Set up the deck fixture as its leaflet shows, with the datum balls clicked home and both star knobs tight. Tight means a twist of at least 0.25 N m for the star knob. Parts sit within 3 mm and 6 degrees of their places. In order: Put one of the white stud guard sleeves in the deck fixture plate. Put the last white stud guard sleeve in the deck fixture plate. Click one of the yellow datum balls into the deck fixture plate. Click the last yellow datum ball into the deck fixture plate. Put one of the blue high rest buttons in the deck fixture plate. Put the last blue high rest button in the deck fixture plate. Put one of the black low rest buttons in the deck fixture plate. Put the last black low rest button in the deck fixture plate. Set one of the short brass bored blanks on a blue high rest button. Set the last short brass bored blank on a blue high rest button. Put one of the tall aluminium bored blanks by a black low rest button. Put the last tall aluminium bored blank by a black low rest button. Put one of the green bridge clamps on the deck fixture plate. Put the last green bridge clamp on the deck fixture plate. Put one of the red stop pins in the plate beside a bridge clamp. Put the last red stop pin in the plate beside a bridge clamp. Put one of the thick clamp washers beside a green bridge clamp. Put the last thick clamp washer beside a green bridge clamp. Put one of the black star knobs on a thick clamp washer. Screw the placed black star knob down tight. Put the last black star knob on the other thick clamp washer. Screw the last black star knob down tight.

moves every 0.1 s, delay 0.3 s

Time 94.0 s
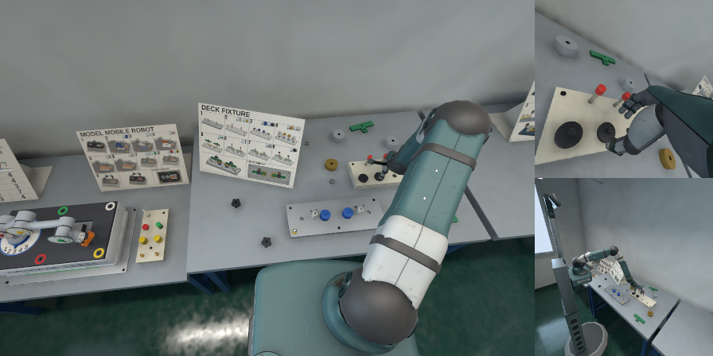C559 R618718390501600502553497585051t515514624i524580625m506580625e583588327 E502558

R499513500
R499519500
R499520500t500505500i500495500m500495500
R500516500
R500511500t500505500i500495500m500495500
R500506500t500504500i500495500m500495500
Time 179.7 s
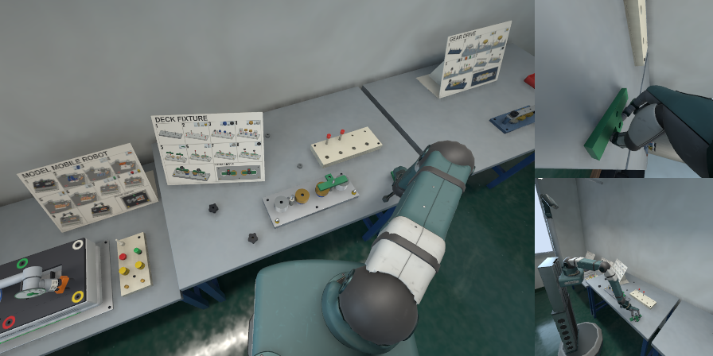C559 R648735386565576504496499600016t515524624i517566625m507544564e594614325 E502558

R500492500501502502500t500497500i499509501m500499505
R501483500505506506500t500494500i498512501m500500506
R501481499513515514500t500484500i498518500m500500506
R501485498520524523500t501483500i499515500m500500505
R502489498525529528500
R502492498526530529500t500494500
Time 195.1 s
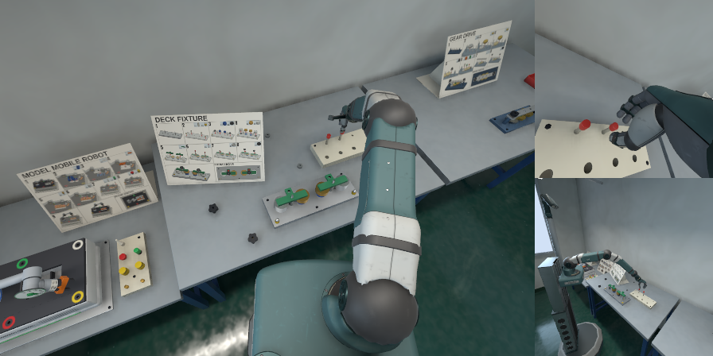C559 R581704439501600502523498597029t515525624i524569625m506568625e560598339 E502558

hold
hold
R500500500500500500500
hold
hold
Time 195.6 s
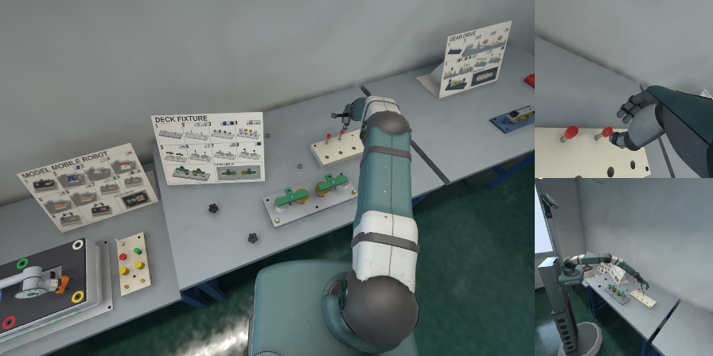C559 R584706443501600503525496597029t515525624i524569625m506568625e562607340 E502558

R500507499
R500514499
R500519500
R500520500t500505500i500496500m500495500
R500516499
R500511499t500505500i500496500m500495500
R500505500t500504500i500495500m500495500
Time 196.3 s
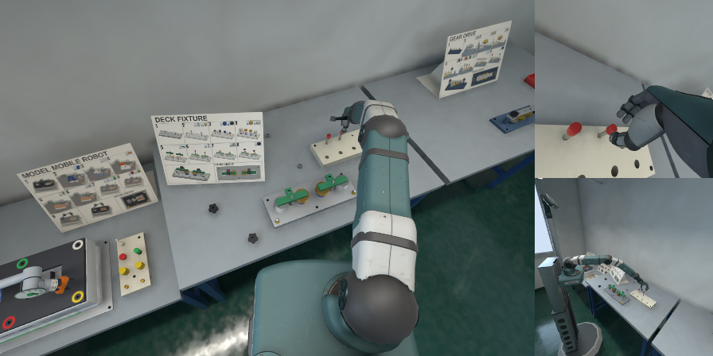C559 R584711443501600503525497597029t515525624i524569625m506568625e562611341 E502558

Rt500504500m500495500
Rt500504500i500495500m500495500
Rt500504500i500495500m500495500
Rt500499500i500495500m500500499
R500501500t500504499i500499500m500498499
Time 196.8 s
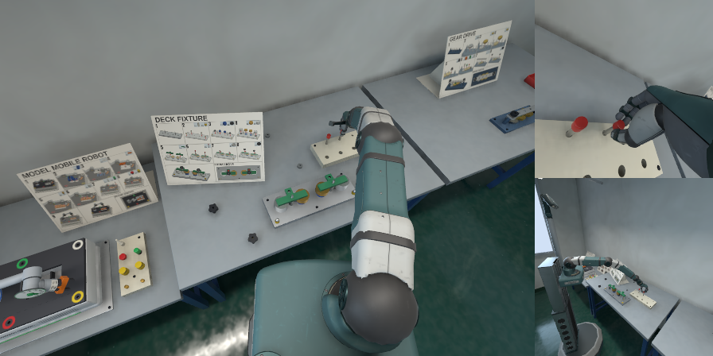C559 R584716443501600503525497597015t515532624i524562625m506561625e562616341 E502558

Rt501512496i499497498m500495497
Rt501517495i499495498m500493498
R500499500t501515495m500493497
R500490500t501513496i499493498
R500481499
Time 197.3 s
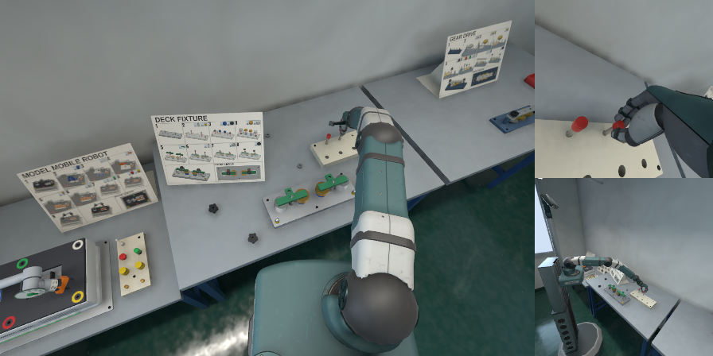C559 R584716443501600503525496597011t515533624i524559626m506558625e562616341 E502558

R498474495t501513496m499492497
R496473489
R491473475500499500500
R486475461t501516495i498492497
R482477453499499500500t501517494m500492496
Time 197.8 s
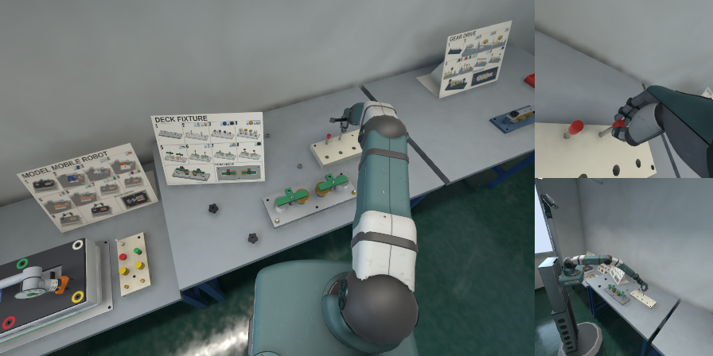C559 R584710442501600504525496597010t516534624i524559625m507558625e562608340 E502558

R481481450499499500500t502519493i498491496m500491495
R481484450499499500500
R481486450499499500500m499491496
R481487449499498500500t501518493
R480490448
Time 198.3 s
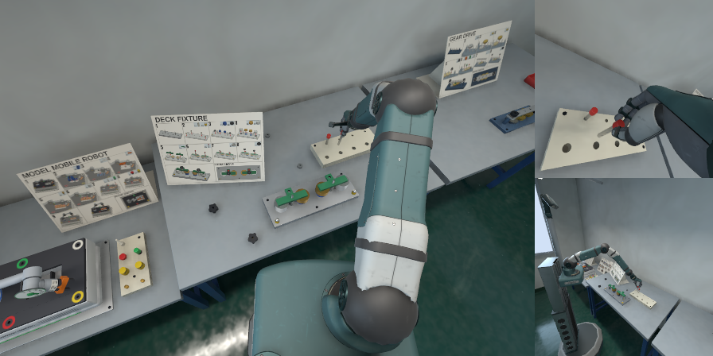C559 R577697422501600505523495597009t516535624i524559625m506558625e559580334 E502558

R481493449499499501500
R482497451498498501500
R486503463
R490508476499499500500
R495507489t500514495i498491497m501493497
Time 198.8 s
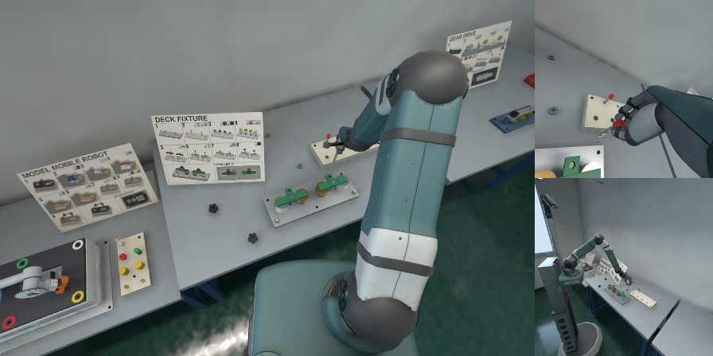C559 R566691394501600505521495598008t516535624i524560625m505557625e555562323 E502558

Rt500511497i498492498m501494498
hold
Rt500512496
hold
hold
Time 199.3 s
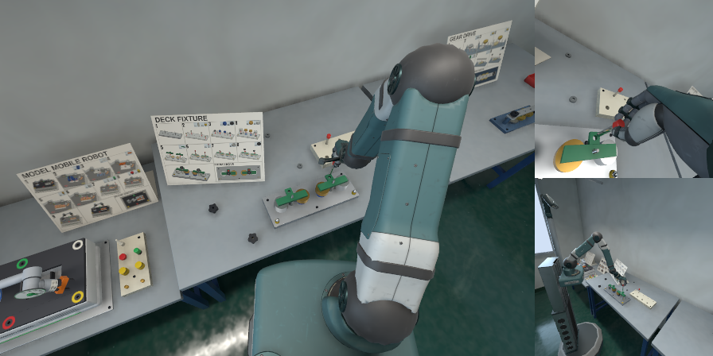C559 R562693383501600504519496598009t516535624i524560625m506558625e553559320 E502558

hold
R499504500500498498500t500514495
R499509501499496497500
R499511501499496497500m499494496
R500510501
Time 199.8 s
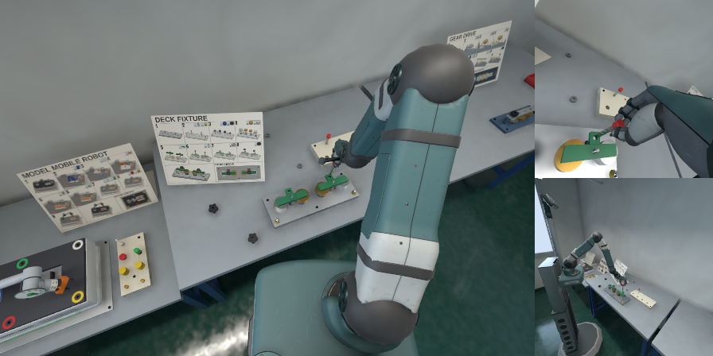C559 R562693383501600503519497598009t516534624i524559625m507557626e553559321 E502558

R500509500500499499500
R500509500
hold
R500504499t500515495i498491496m500493497
Rt500517494i498490496m500492497
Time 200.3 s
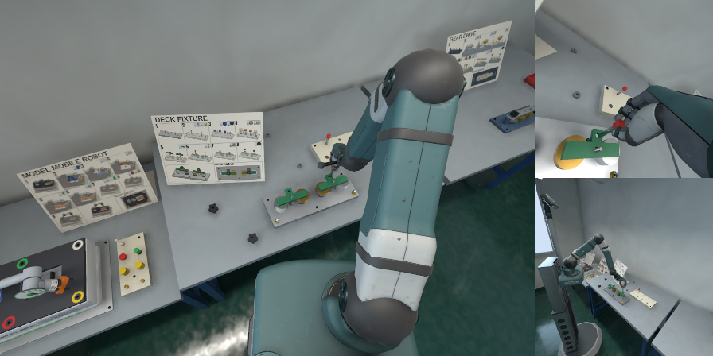C559 R562698383504600502514497599009t516535624i524559625m506557625e554563324 E502558

hold
hold
R500497499
R500491499
R500487499
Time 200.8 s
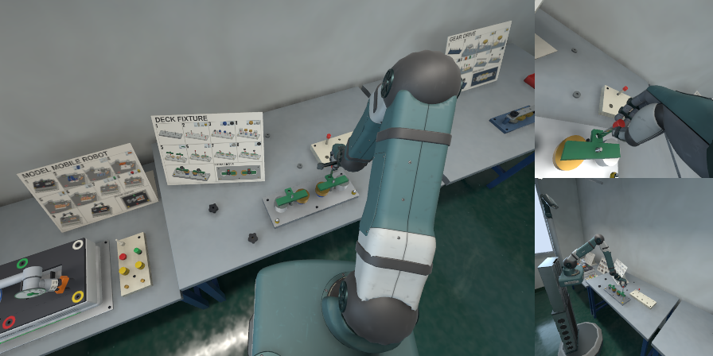C559 R562698384504600503514496599009t515535624i524559625m506557625e554564325 E502558

R500486500t500512497i498493498m500494498
R500491500
hold
Rt500512496i499492497
hold
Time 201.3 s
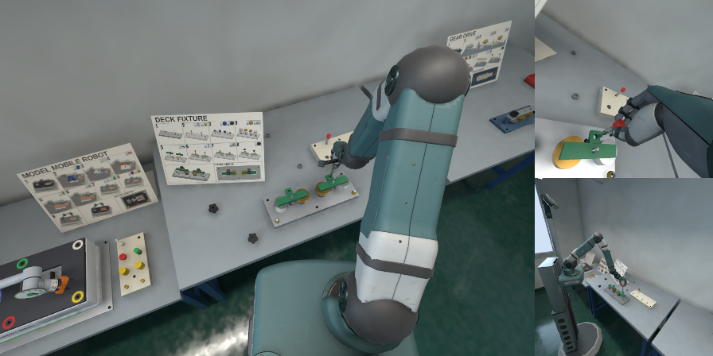C559 R562694383504600503514497599009t515535624i524559625m506558625e553560322 E502558

hold
R500504499500502501500
R501509499501503502500
R501511500501503502500
R501509500
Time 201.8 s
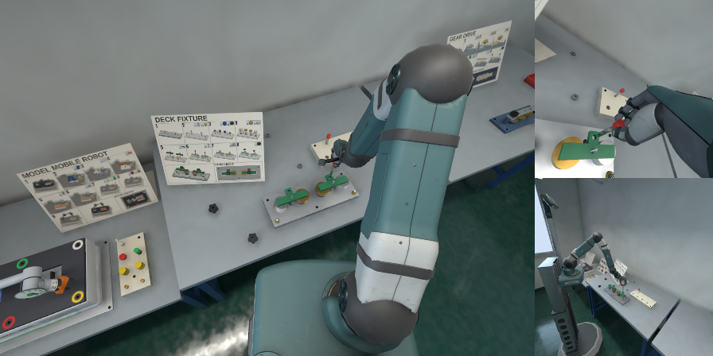C559 R562693383504600502514497599009t515534624i524559625m506557625e553559321 E502558

R500509499
R500508500
R500505500
hold
hold
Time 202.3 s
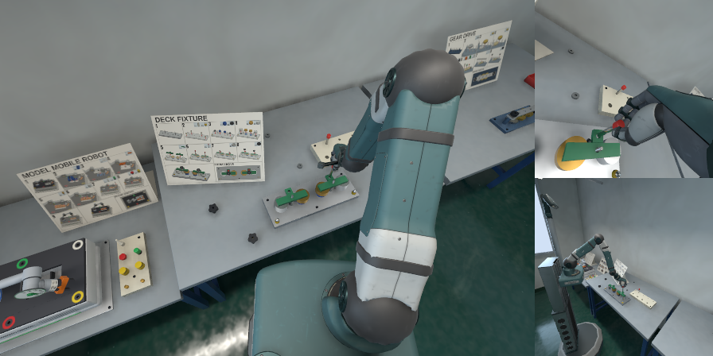C559 R562698383502600503518497598009t515534624i524559625m506557625e554563324 E502558

hold
R500508500
R500517501
R500522501
R500522500
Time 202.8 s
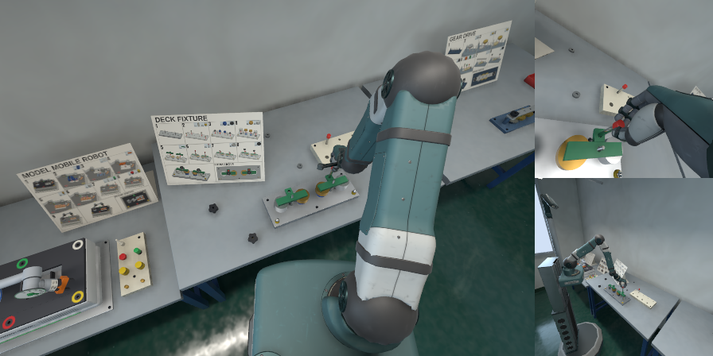C559 R562700383502600503518496598009t515534624i524559625m506557625e554564325 E502558

R500518500
R500515500
R500512500
R501510500
R501508500500501500500
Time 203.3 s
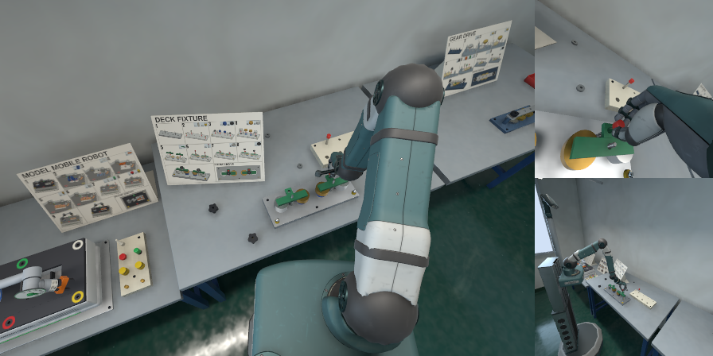C559 R562710383502600503518497598009t515534624i524559625m506557625e555573330 E502558

R500507501500501501500
hold
R500502500
Rt501514495m500494497
Rt501515495i498492497
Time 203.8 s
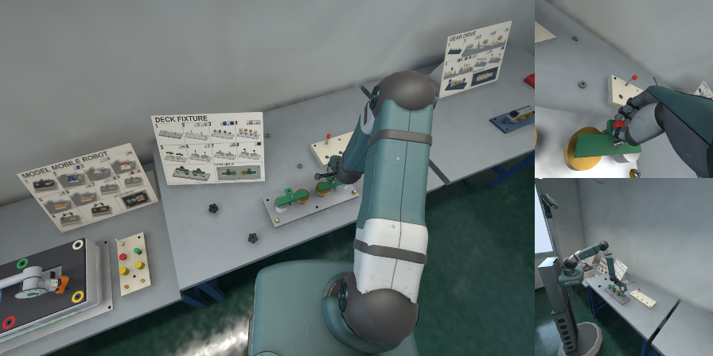C559 R562715383501600503519497598009t515534624i524559625m506557625e556577333 E502558

Rt501512496i498494498m500495497
Rt500504499i499498499m500498499
Rt500499500i500501500m500501500
Rt500496500i501503500m500503500
Ri500503500m500503500
Ri500502500
R500499500t500496500m500503500
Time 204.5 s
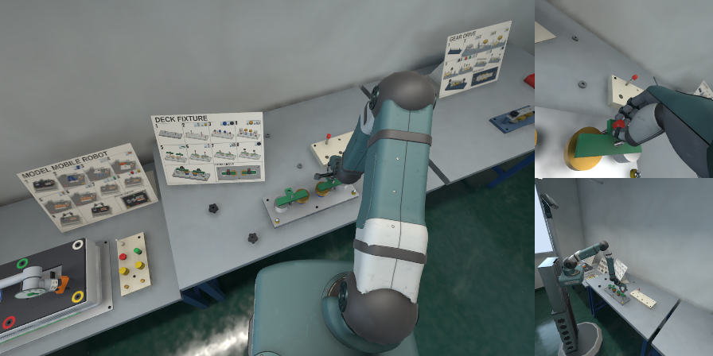C559 R562715383501600503519497598011t515534624i524560625m506558625e556578333 E502558

R500492501m500502500
R501485505500501501500t500493500i500505500m500508500
R503481518501504503500t500495500
R506480531502506504500i500505500m500505500
R507484540502508506500t500499500
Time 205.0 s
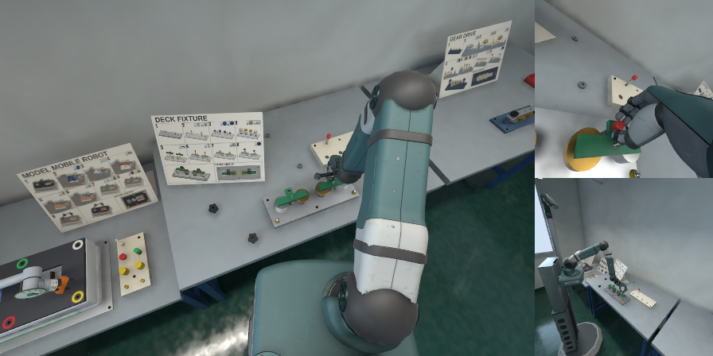C559 R562714383501600503519497598019t515529624i524563625m506562625e556577332 E502558

R508487545502509507500
R508490547503509507500
R508492547503509507500
R508495548503509507500
R509498547504509507500
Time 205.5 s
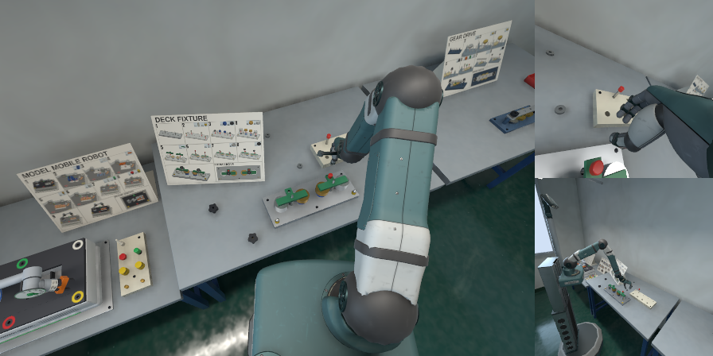C559 R565705400493600506530496595029t515524624i524568625m506569625e556575331 E502558

R509501546504508506500
R508505541503508506500
R505509530502506505500
R503511518502503503500
R502507507502501501500
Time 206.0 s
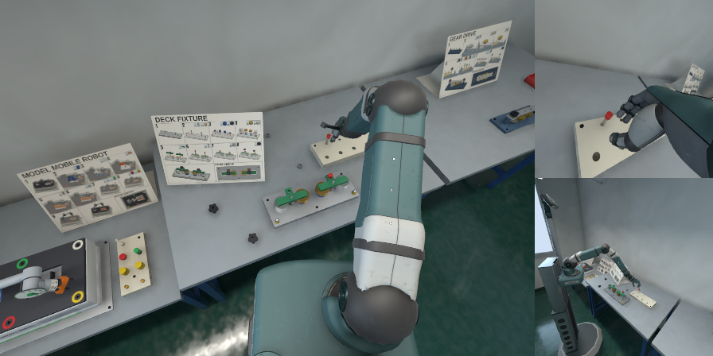C559 R569703426482597513546496589029t515524624i524569625m506569625e557586336 E502558

R501503502
hold
hold
hold
R499506500
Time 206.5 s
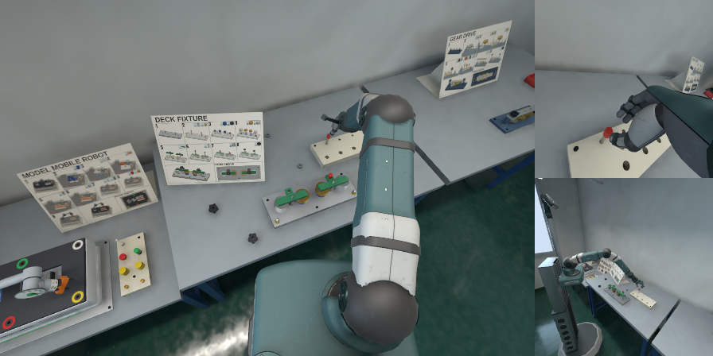C559 R570706435478596517551497586029t515524624i524569625m506569625e558595339 E502558

R497513500
R495518501500499500500
R495519502t501504500i500496500m500495500
R497515502
R498510501i500496500m500495500
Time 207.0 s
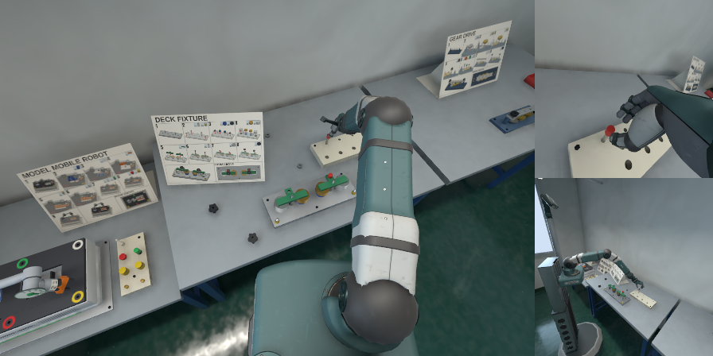C559 R570709435478596517551497586029t515524624i524569625m506569625e558597340 E502558

R499505500t500503500i500495500m500495500
R500502500t500503500m500495500
Ri500495500m500495500
Rt500503501i500495500m500495500
Rt500503500i500495500m500495500
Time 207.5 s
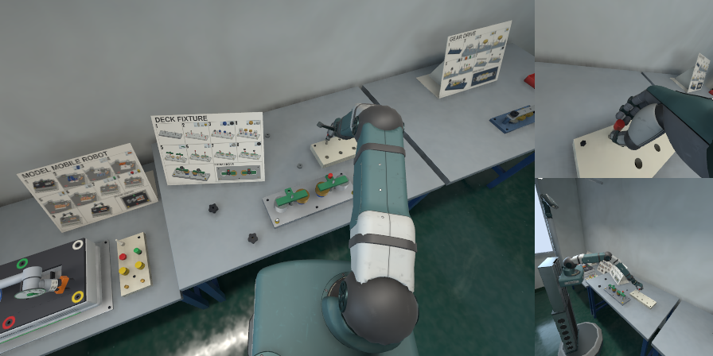C559 R568716436478596517550497586020t515528624i524564625m506563625e557604341 E502558

Rt500499500i500495500m500499500
Rt500504499i499498500m500498499
Rt501512497i499496498m500495497
R500498500t501517495i498495497m500494496
R500491500m500494497
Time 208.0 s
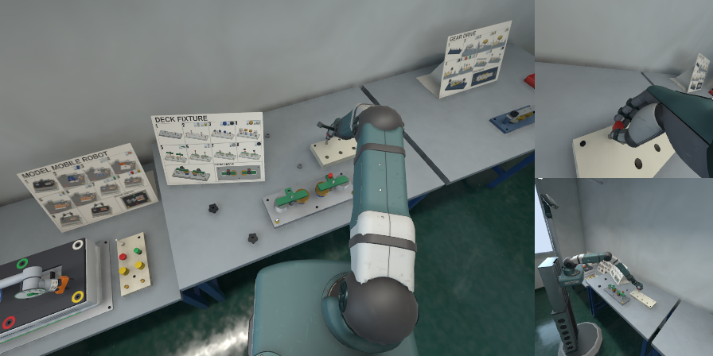C559 R568716436478596517551497586012t515530625i524557626m506557626e557604341 E502558

R500482500i499493498m500492497
R498477497t501513496i499493498
R494475491500499500500
R485476479500498500500
R477478468500497500500
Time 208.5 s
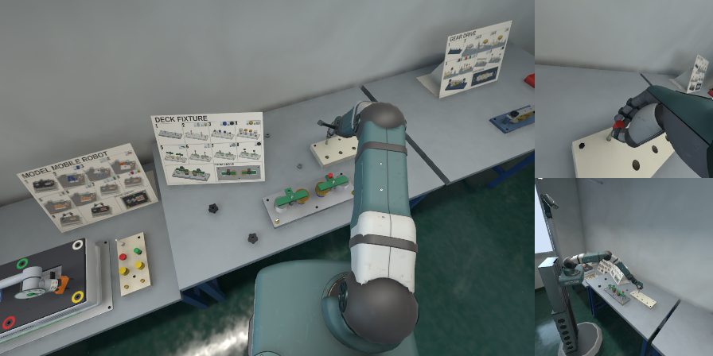C559 R568713436478596517551496586010t515533624i524558625m506558626e557600341 E502558

R472482461499496500500t501515495i498492497m499491495
R471484458499496500500t502517495i498491497m499490495
R470486457499496500500t502519493i498490496m499489494
R469488457499495500500t502519494
R468489457499495500500
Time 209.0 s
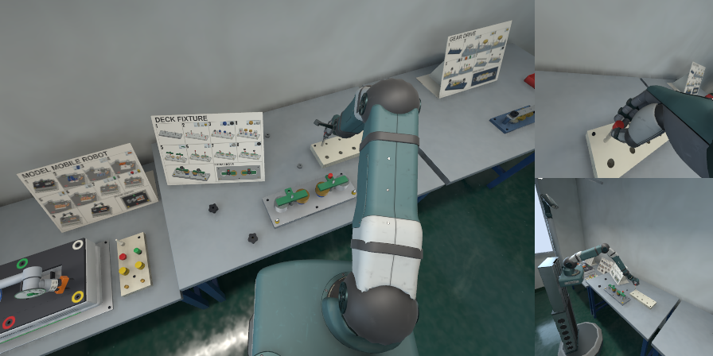C559 R560701424477596517547496588010t515533624i524557625m507557626e553582336 E502558

R468490456499495500500
R468491456499494500500
R467492456499494500500
R467493456500493500500
R468495456500493500500
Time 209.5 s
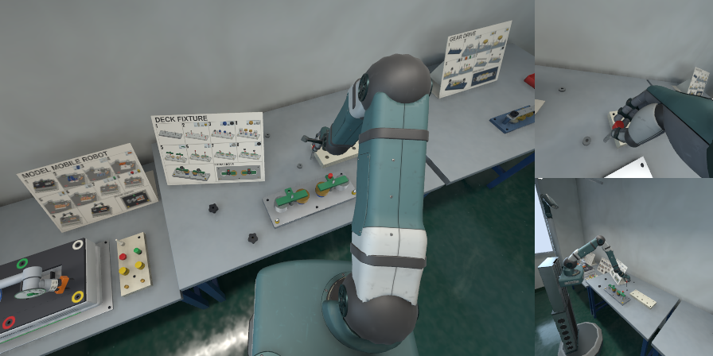C559 R544694400476596514539496592009t515533624i525557625m507557626e546566327 E502558

R468497457499493500500
R470500459499492500500
R476505469499494500500
R484508480499496501500
R491506490t502516494i498493497m499490495
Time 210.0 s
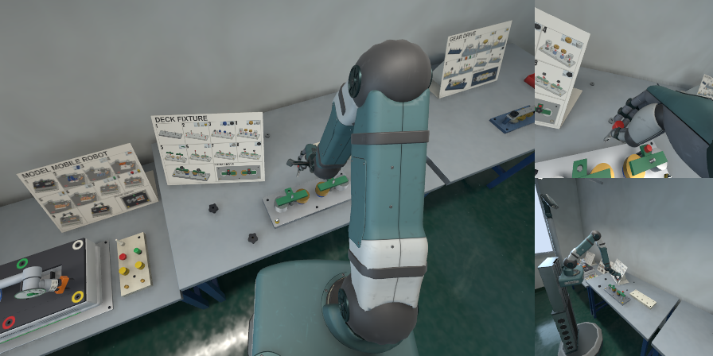C559 R528690377475596511528496596009t515533624i525557625m507557626e538557320 E502558

R496502497t502513496i498494498m499491496
hold
hold
Rm499492496
hold
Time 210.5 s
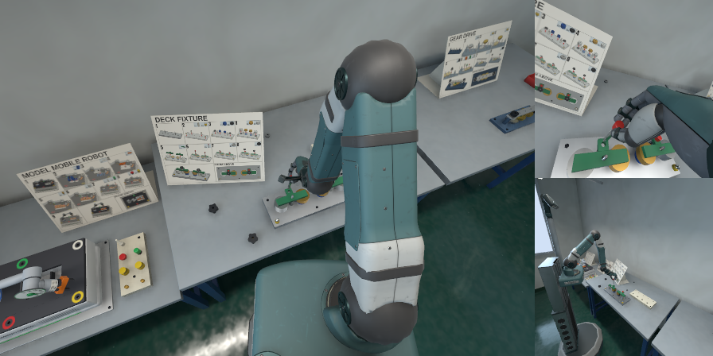C559 R520693367474596509521497598010t516533624i524557625m507557626e533557319 E502558

hold
R500504501500497498500
R499508502499495496500
R499510502499496497500
R499509501499497498500
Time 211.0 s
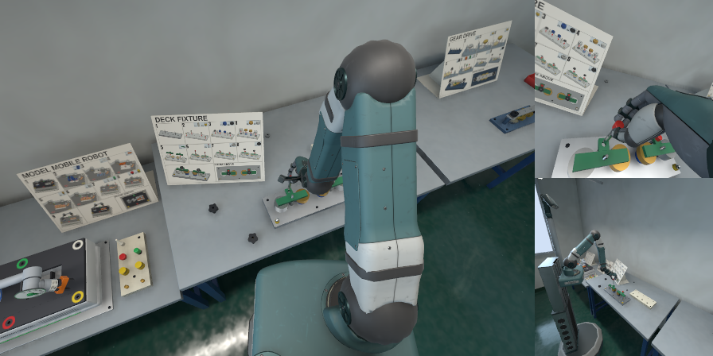C559 R520693367474596509521497598010t516533624i524558625m506557626e533557320 E502558

R500509500
R500509500
R500506500
R500502500500500500500
hold
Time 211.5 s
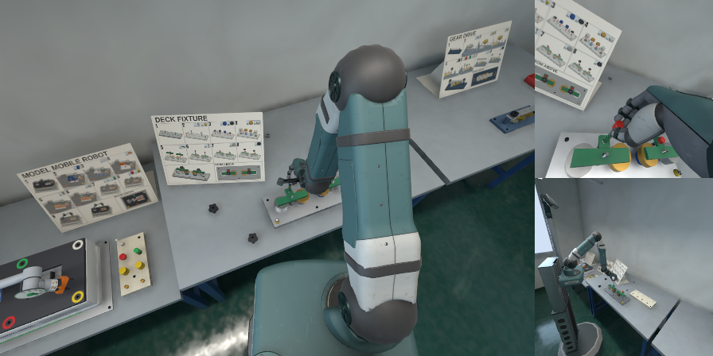C559 R520698368478597506515498599010t516533624i524558625m506557626e532561323 E502558

hold
R501508499
R501517499
R500522500
R500522501
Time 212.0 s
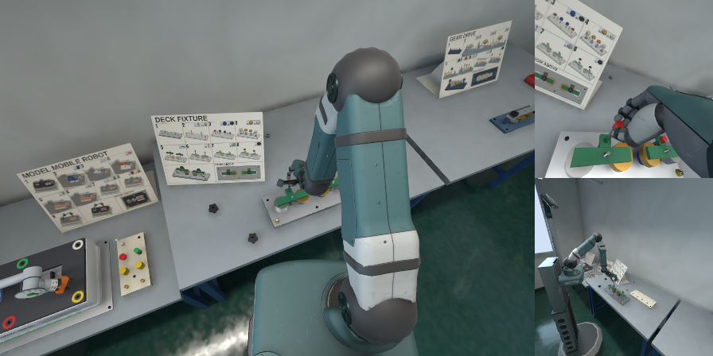C559 R520699368478597506515497599010t516533624i524558625m506557626e532562324 E502558

R500518500
R501514500t500513496
R501511500
R500510499
R500509499
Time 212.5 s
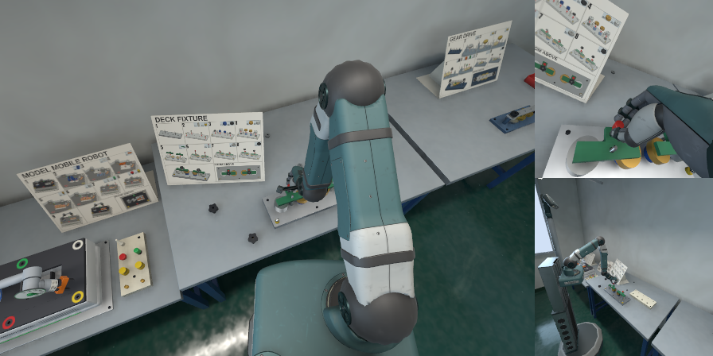C559 R520710368478597506515498599010t516533624i524557625m506557626e531572331 E502558

R501508500501501501500
R501504500
hold
Rt500515496m499491496
Rt500517495i498492497m499490495
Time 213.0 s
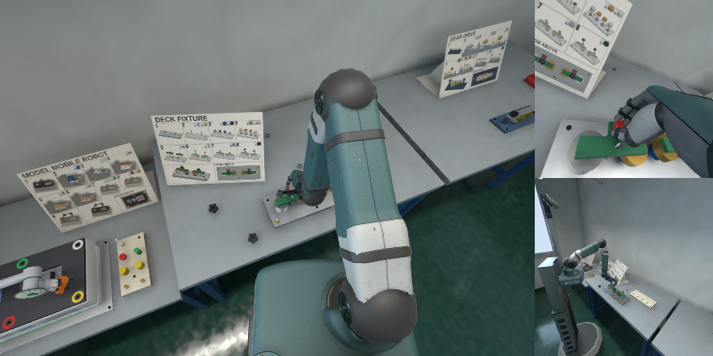C559 R520715368478597507516497599010t516532624i524557625m506557626e531577334 E502558

Rt500514496i499493498m499492497
Rt500504499i500498499m500497499
Rt500498500i500501500m501501500
Rt500496500i500503500m501504500
Ri500503500m500504500
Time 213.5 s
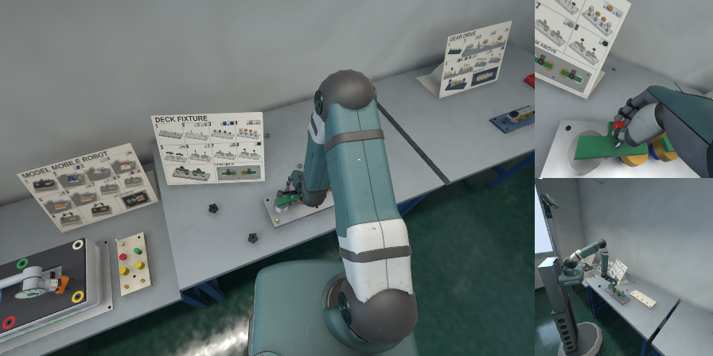C559 R520715368477597507516497599009t516533624i524558625m506557625e531578334 E502558

Rt500498500
Rt500498500m500503501
hold
Rt501497500i499502500m500504501
R500496500
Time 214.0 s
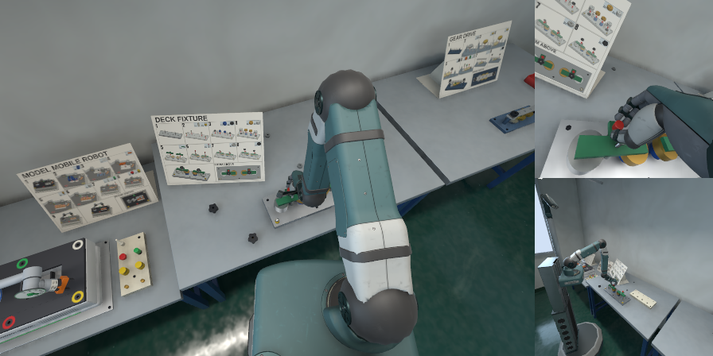C559 R520715367477597507516497599017t516529624i525561626m506560625e531578334 E502558

R500492500t500499500
R499490500t499502500i500502500m500503500
R497491499m500501500
R498495499m500501499
R499498500
hold
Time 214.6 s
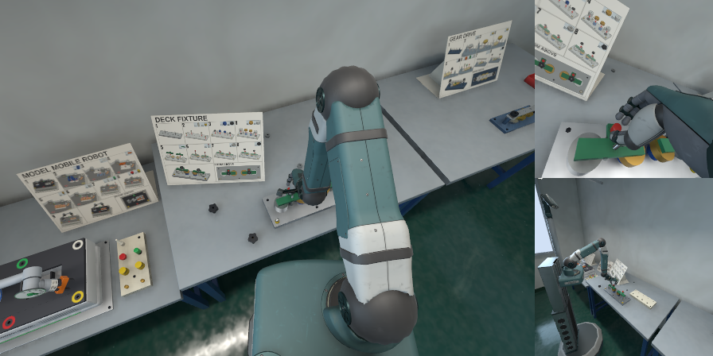C559 R520712367477597507516497599022t516528624i524564626m506564626e531575333 E502558

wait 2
Rt500496501i500506501m500496498
Rt499484503i498520503m499485486
Rt500472502i495531501m499478467
Rt501468499i493530498m500483460
Rt500474496i494522496m501493468
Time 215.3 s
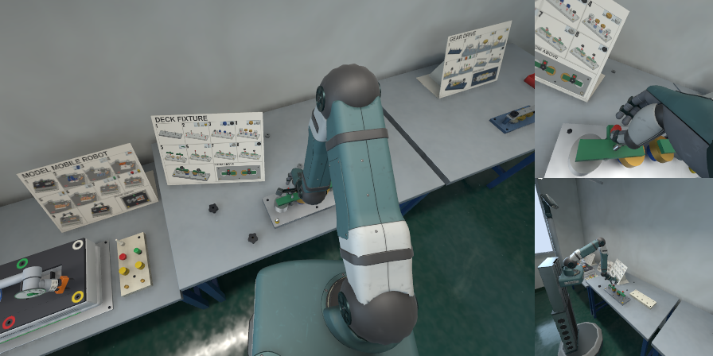C559 R520711367477597507516497599023t515527625i524568626m506562624e531574332 E502558

Rt500484496i496512496
hold
Rm500501496
Rm500501496
R497497498500499500500t500515501i499489500m500501497
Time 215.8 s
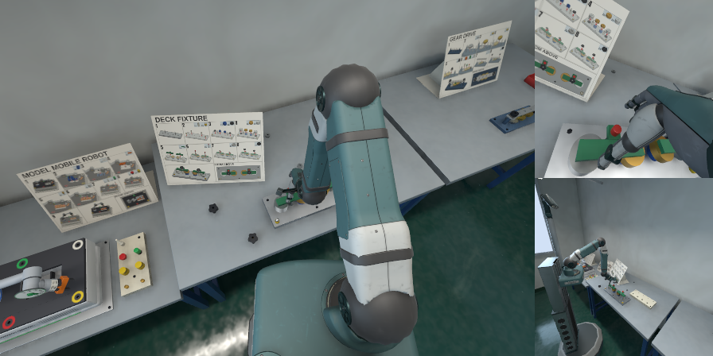C559 R520711367477597507516497599068t515490624i516603625m506542578e531574332 E502558

R490492495500498501500t500517500i499488501
R481487490500497502500t500515497i500489499
R470485485501495504500t500510492i500490489
R461485482501494505500t500512484i500489484
R456487480501493505500i501490484
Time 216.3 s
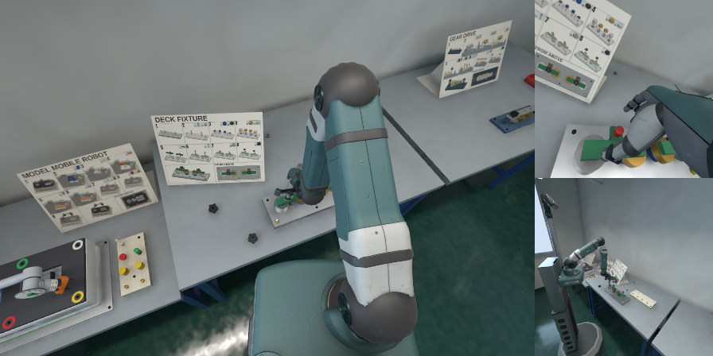C559 R516709366476597506514497599051t515502624i515592626m506544574e530572330 E502558

R454490478500492505500t501511490i502491491
R454493477500492506500t499503499i500498500
R454496478500492506500t500501499i500499500
R455500479500492506500t500502499i500497499
R461504481499494505500t501509496i502490495m500500497
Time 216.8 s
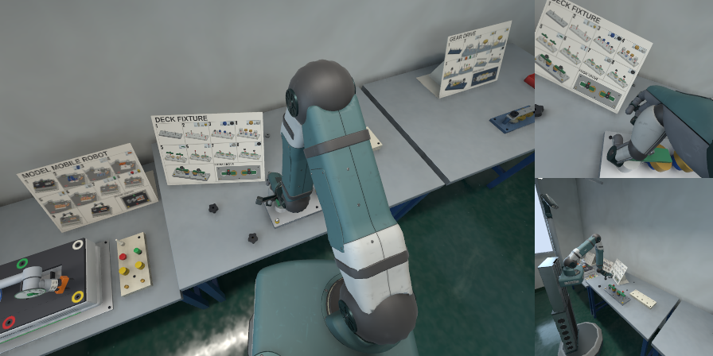C559 R495702356468595504502496600027t516518607i517575608m506544574e517566324 E502558

R473509487499496504500t501503499i501498499m501500500
R484510492500497502500t500503499i500497499m500500499
Rt500498501i499503502m500500502
hold
hold
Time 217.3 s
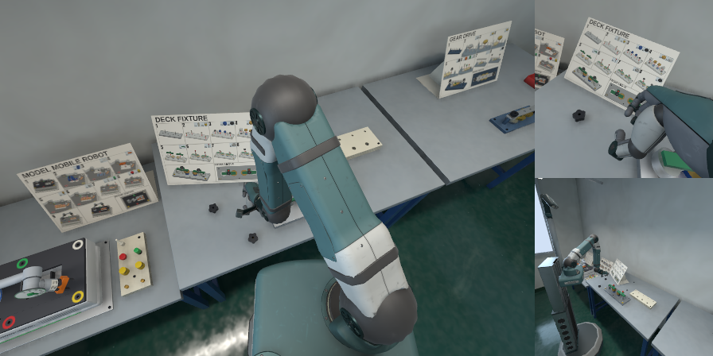C559 R477704347460592500492496600019t517523606i517570606m507544573e504569319 E502558

R500500500t500499500i500501500
hold
B500500495
B500500484
B500500471
R501500501 B500500459
